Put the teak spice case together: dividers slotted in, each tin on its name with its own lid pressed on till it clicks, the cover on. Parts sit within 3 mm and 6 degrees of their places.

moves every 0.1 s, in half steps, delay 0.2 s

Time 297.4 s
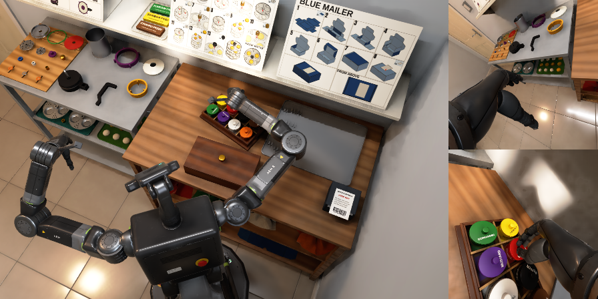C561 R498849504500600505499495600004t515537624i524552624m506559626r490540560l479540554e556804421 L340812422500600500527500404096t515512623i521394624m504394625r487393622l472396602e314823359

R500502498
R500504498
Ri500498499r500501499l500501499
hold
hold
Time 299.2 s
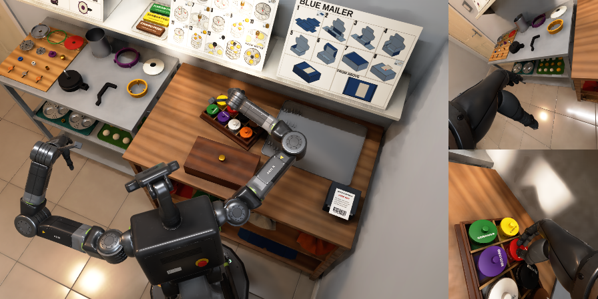C561 R499850504500600505499495600008t515534624i524554625m506561626r490542557l478542551e556804421 L340812422500600500527500404096t515512623i521394624m504394625r487393622l472396602e314823359

Rt500490500i500512501m500506500r500499506l501498503
Rt500494500m500504500r500499506l500498506
Rl500499505
Rr500500502l500499503
Rr500500502l500500502
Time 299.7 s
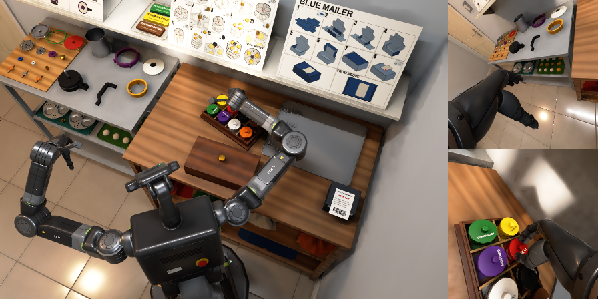C561 R499850504500600505499495600027t515525624i524567625m506568625r490540563l478539557e556804421 L340812422500600500527500404096t515512623i521394624m504394625r487393622l472396602e314823359

Rr500500502
Rr500500502l500500502
hold
Rr500500501
hold
R500494498
R502480496
R506466492
R525464477
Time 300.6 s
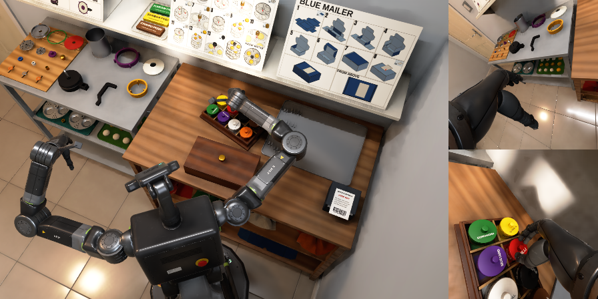C561 R499850504500600505499495600027t515526624i524567625m506568626r490540566l478539560e556804421 L340812422500600500527500404096t515512623i521394624m504394625r487393622l472396602e314823359

R545470459
R566480446
R578486436
R580494432
R576500436
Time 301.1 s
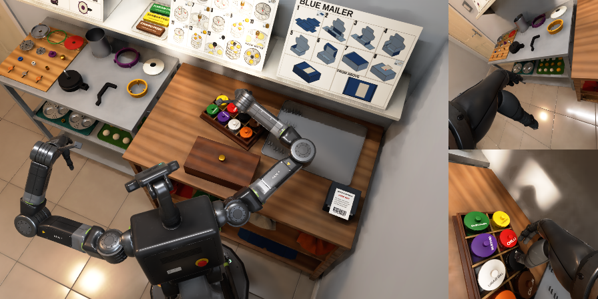C561 R511843494500600506499494600027t515526624i524567625m506568626r490540566l478539560e566807410 L340812422500600500527500404096t515512623i521394624m504394625r487393622l472396602e314823359

R562508448
R543512463
R521508481
R506502492
hold
